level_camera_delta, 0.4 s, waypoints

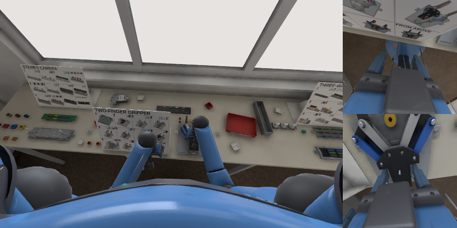R 139 822 307, 0 100 0, 100 0 -7, 67. L -101 785 210, 0 100 0, 100 0 -7, 72. Base. Camera 886, 0 86 51, 100 0 0

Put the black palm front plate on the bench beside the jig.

R500496500500500500480 B500500500
